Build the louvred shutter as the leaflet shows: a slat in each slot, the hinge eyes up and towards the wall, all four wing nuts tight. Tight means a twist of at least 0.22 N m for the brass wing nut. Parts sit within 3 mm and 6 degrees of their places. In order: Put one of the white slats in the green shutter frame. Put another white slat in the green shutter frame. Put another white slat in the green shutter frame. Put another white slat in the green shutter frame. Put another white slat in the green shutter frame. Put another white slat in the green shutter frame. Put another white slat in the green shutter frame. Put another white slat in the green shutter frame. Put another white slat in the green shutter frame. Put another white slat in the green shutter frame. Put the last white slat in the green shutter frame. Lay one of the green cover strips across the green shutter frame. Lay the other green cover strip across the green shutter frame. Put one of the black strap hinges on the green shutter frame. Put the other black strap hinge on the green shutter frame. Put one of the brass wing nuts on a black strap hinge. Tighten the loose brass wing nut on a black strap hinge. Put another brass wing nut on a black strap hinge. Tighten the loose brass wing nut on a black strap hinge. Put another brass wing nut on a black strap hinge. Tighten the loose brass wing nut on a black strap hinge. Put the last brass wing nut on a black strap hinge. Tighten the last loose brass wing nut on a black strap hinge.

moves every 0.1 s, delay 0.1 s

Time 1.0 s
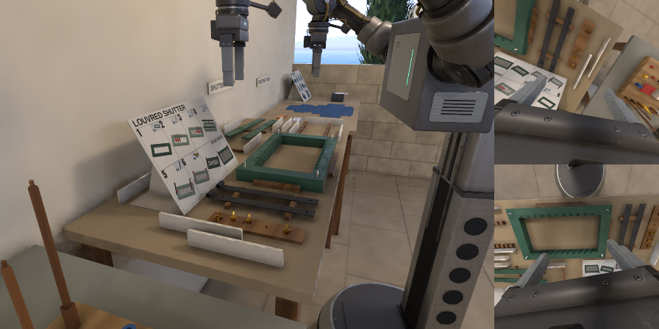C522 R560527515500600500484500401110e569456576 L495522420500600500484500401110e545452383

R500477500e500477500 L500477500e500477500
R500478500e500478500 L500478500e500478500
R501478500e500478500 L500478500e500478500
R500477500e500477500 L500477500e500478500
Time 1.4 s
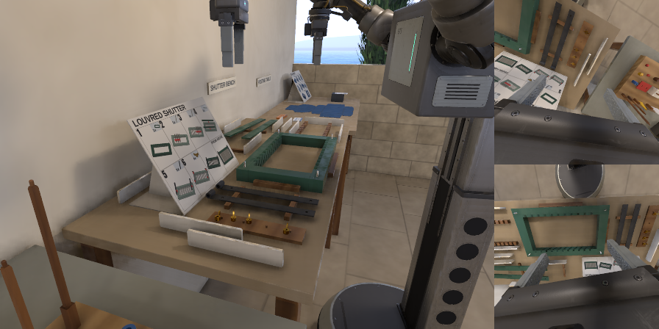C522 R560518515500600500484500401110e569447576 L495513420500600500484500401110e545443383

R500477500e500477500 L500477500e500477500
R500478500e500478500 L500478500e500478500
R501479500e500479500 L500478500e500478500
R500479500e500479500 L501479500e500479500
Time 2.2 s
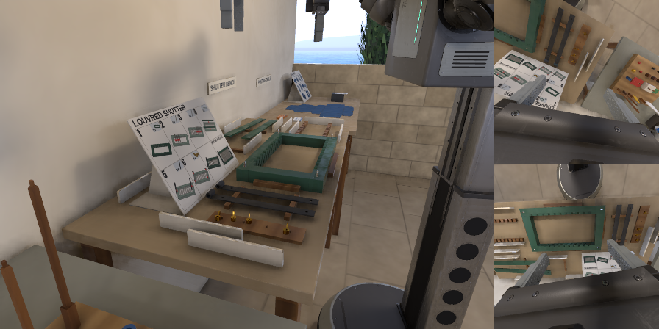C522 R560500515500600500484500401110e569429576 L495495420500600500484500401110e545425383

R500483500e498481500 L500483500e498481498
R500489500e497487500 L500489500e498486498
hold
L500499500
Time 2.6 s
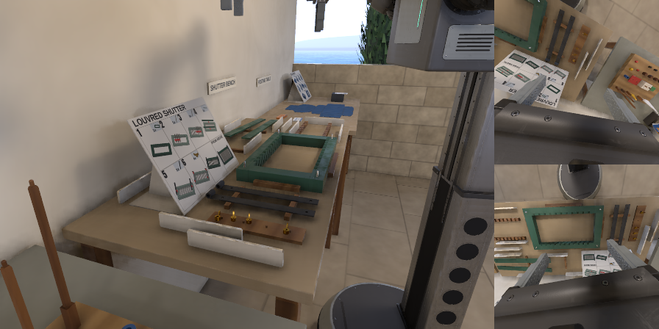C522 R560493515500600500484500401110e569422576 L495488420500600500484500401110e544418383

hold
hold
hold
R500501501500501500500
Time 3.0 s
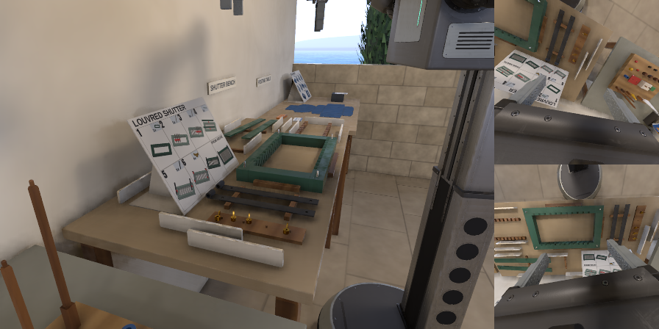C522 R560493515500600500484500401110e569422576 L495488420500600500484500401110e544417383

R495508506500505500500e502501505
R489518512500510500500e504502509
R484526518500515500500e506501511
R480530522500518500500e508499511
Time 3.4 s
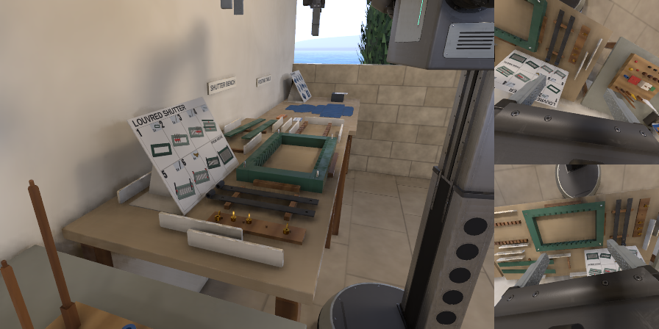C522 R557498518500600500475500403110e569422577 L495488420500600500484500401110e544417383

R478533523500520500500e506499508
R477534522500520501500e503502507
R477534522500520501500e499508507
R477534523500520501460e495517510
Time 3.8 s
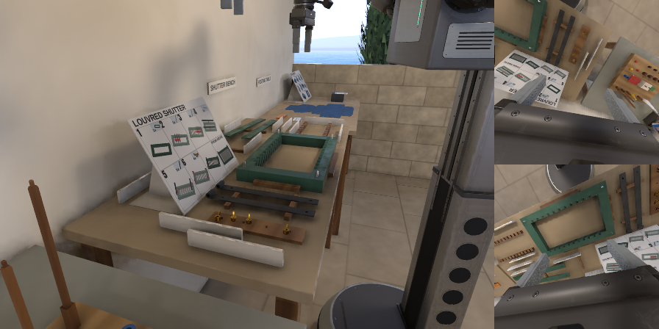C522 R548511527500600500450500414110e571423581 L495488420500600500484500401110e544417383

R477534523500520501460
R478534523500520500460
R479533524500520500460
R480533524500520501460
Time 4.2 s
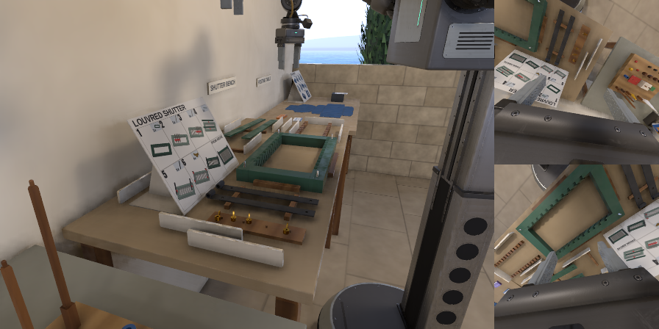C522 R539525536501600500428501431070e568431585 L495488420500600500484500401110e544417383

R479534523500520501464
R477534523500520501500
R477534523500520500500
R478533523500520500500
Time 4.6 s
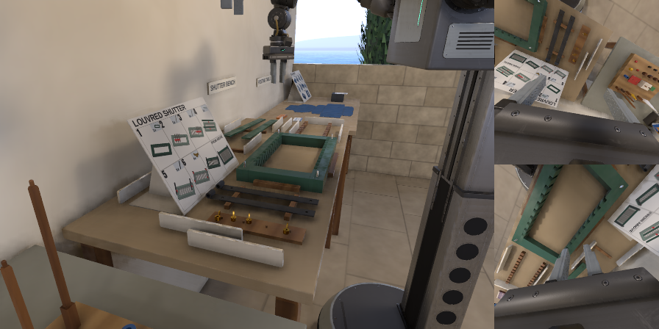C522 R530539545500600500411500454027e565443589 L495488420500600500484500401110e544417383

R479534522500519501500
R479534522500519501500e494524501
R478536523500520501500
R477535522500520501500
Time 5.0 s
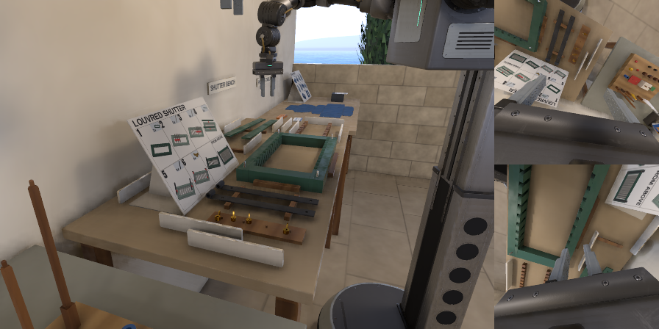C522 R521553555501600500402501480027e563453590 L495488420500600500484500401110e544417383

R478535522500520500500
R479535522501520500500
R479534522501519501500
R480533521500519501500
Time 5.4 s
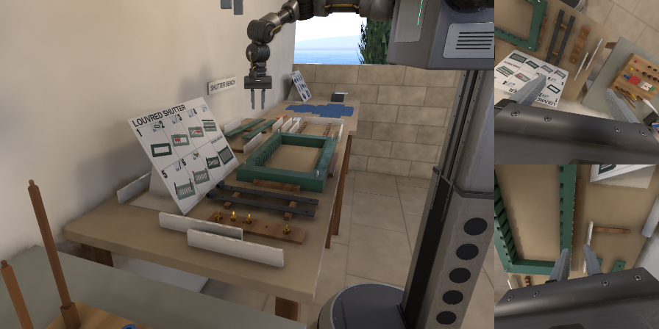C522 R513567564501600500400501508027e560465588 L495488420500600500484500401110e544417383

R481530519500518501500
R482526515500515501500
R486518510500511501500
R490511507500507501500
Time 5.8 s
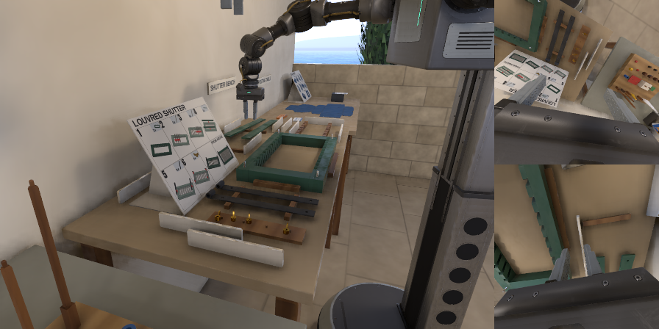C522 R505579571500600500405500531027e557476584 L495488420500600500484500401110e544417383

hold
R499501501
hold
hold
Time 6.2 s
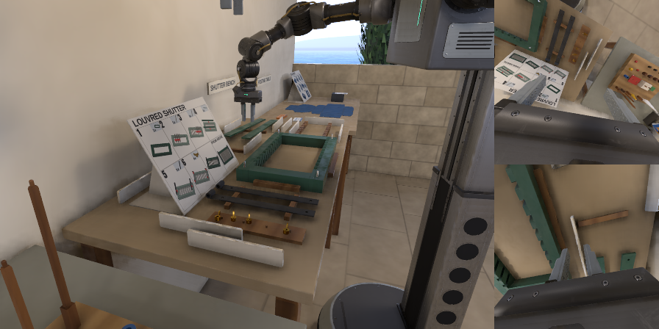C522 R503581572500600500406500535027e556479582 L495488420500600500484500401110e544417383

hold
R503508507
R507517515
R513528524
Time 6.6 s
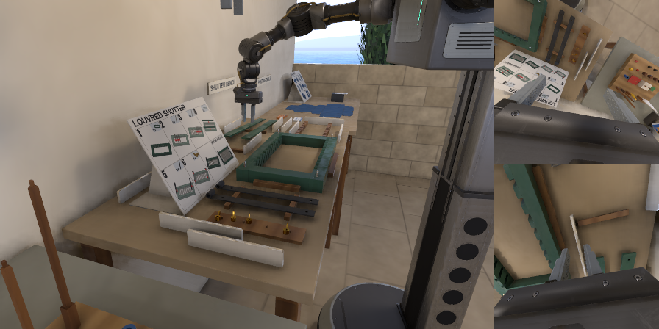C522 R504583574500600500406500535027e556480583 L495488420500600500484500401110e544417383

R514533528
R512538528
R508540524e505535497
R504540514
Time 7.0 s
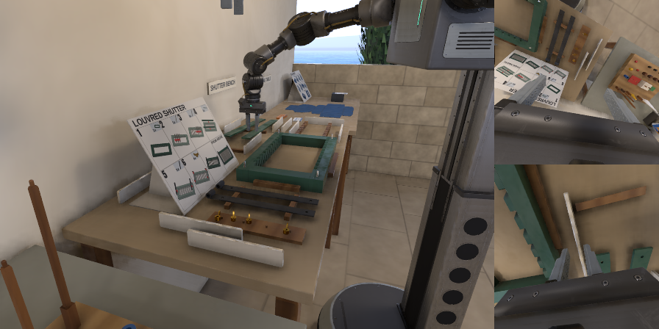C522 R509597585500600500406500535027e559488585 L495488420500600500484500401110e544417383

R502537505
R499527500
R500518500
R500508500
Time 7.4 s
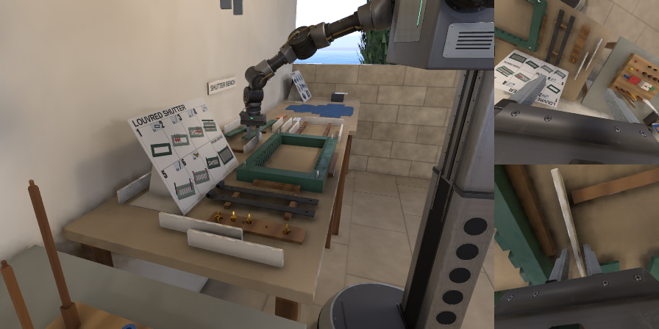C522 R509610587500600500406500534027e560502579 L495488420500600500484500401110e544417383

hold
hold
R500500500500500500473
hold
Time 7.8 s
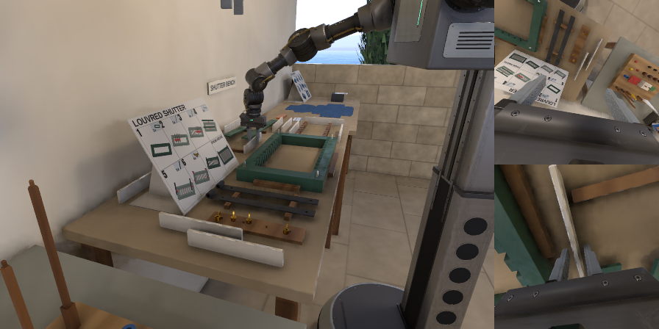C522 R509611587500600500406500535027e560504578 L495488420500600500484500401110e544417383

hold
hold
hold
hold
R501487500
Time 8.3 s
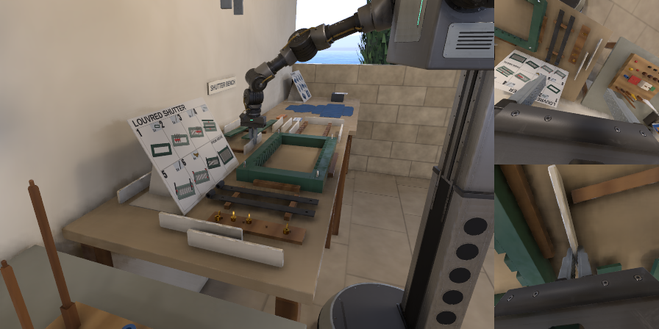C522 R509611587500600500406500534007e560504578 L495488420500600500484500401110e544417383

R502473499500502499500
R505462491498507498500
R510462482497511496500
R513470474496515495500
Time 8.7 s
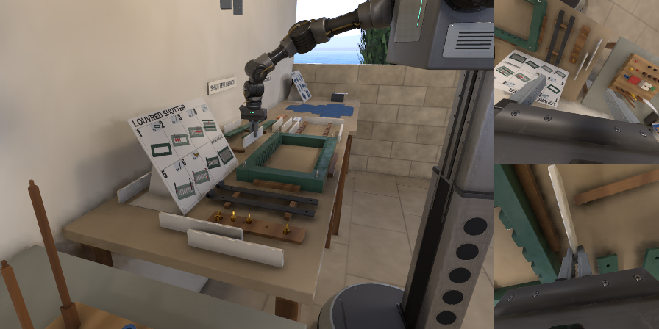C522 R511601585501600499408502540007e560496584 L495488420500600500484500401110e544417383

R514481470495518494500
R514488468495519494500
R513489470495518494500
R514491471494518495500 L500500500
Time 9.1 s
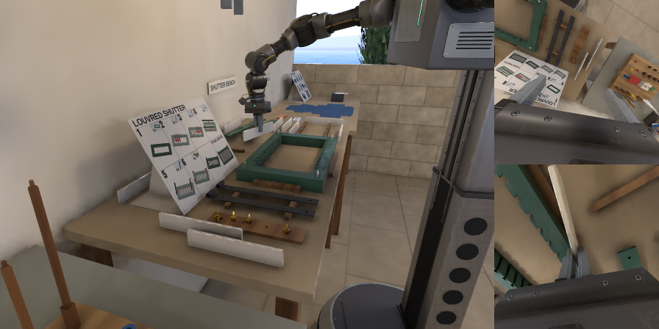C522 R516593573507599492421511561007e562490589 L495488420500600500484500401110e544417383

R515492471494519495500
R515494471494519496500
R514495470493518496500
R513495469493518497500
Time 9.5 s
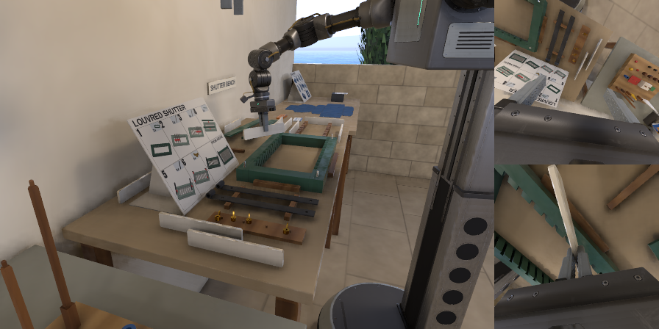C522 R522590562510598482440521578007e564491592 L495488420500600500484500401110e544417383

R512495469493518497500
R513496469493519497500
R512496469492519498500
R512496470492518498500
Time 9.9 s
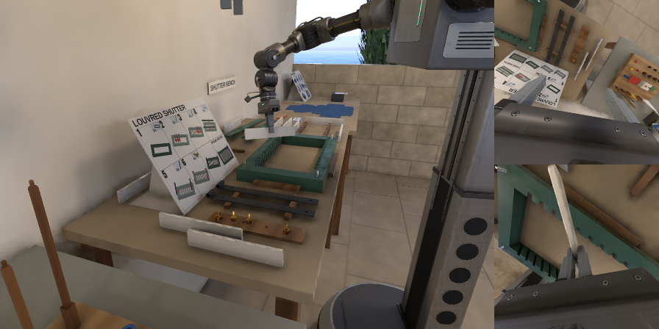C522 R527588549508595470463531588007e569494597 L495488420500600500484500401110e544417383

R511496470492518498500
R510498469493519499500
R509499468493519500500
R509500469492518500500
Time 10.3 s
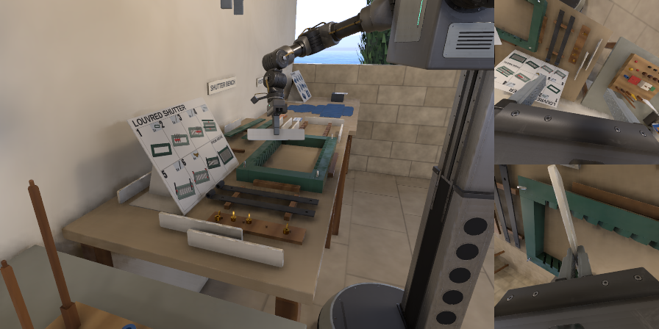C522 R532587537500592460488540591007e575500601 L495488420500600500484500401110e544417383

R510500469492518500500
R510502470493518501500
R508504470493519502500
R508508469492518502500
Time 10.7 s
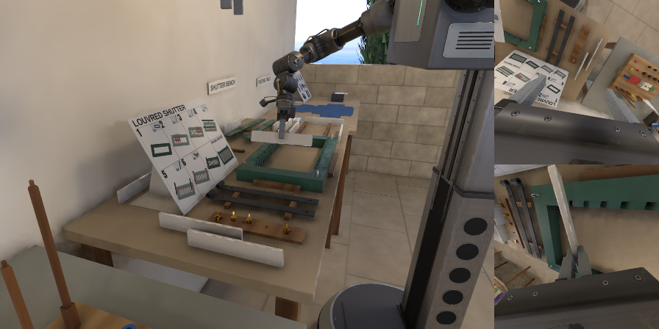C522 R535588524488587452510549587007e580507602 L495488420500600500484500401110e544417383

R507511468493517501500
R504516469495513501500
R499518474497509501500
R498516482498505501500
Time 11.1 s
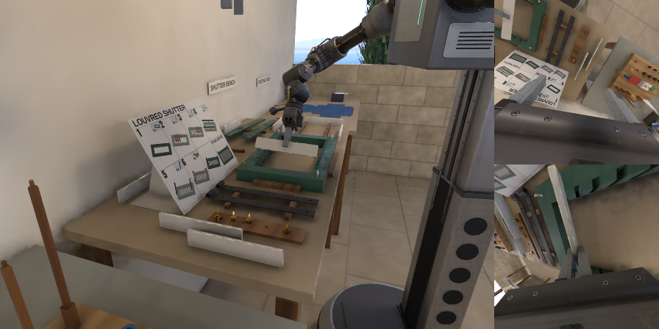C522 R537593512476583449527556578007e585517600 L495488420500600500484500401110e544417383

R498511490
R500506496
hold
hold
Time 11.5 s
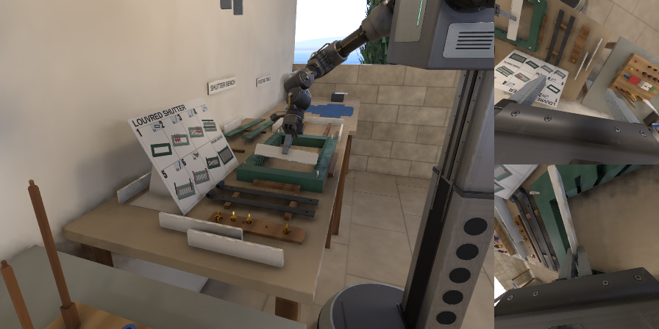C522 R537597508474582449529557577007e585522596 L495488420500600500484500401110e544417383

hold
hold
R499503497
R498507494
R500509493
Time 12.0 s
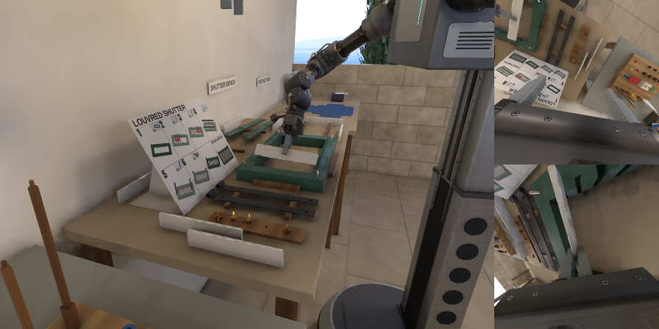C522 R537598508474582449529557577007e585522596 L495488420500600500484500401110e544417383

R501508493500499499500
R500507494499498498500
R498507494499497497500
R498507495499498497500
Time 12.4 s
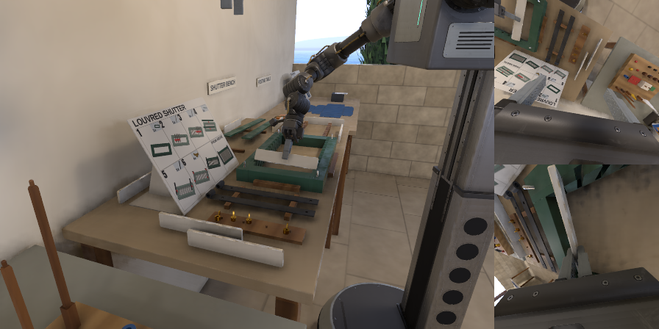C522 R536601505477582448529557577007e583525593 L495488420500600500484500401110e544417383

R498506496499499498500
hold
R500501499
hold
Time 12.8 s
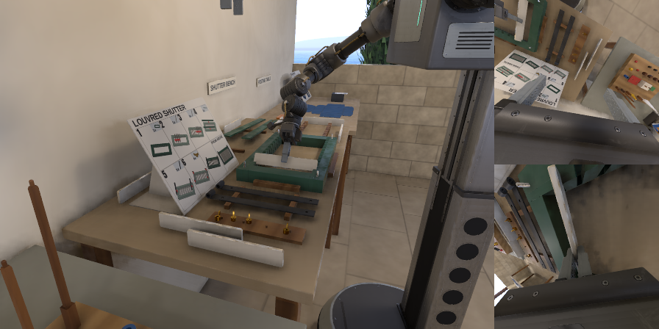C522 R536603504480582446529557577007e582525590 L495488420500600500484500401110e544417383

hold
hold
R497507495
R495514491
R495517489
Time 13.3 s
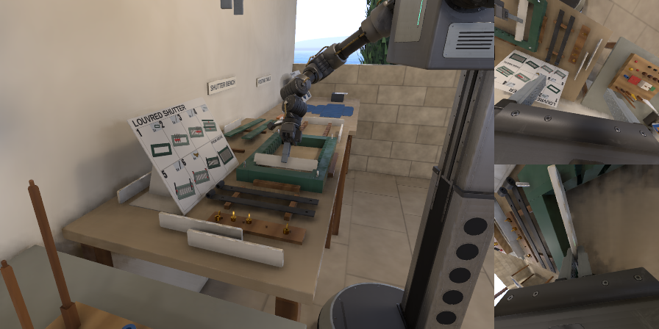C522 R535604503479582446529557577007e582526590 L495488420500600500484500401110e544417383

R496514491500500500500e494505488
R498509494
R499503498
hold
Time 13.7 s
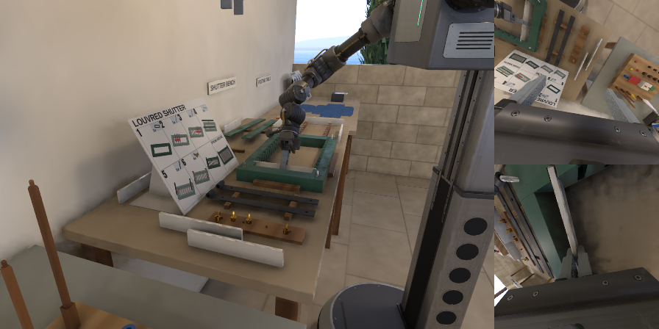C522 R534610499480582446529557577007e580528585 L495488420500600500484500401110e544417383

hold
R500500500500500500514 L502512495500501500500e502501493
R500498501500500500508 L504527490e503502487
R502490507 L506542484500502500500e501509479
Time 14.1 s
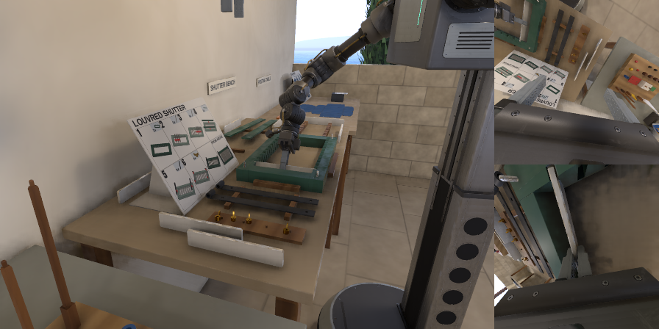C522 R534610499480582446529558577007e580528585 L496491419500600500483500401110e545417382

R505480513 L508550480500503500460e497519474
R509472518 L510554478500504500460e495526471
R510470520 L510553478501504500460e496529471
R508476517 L509551480501503500460e495533473
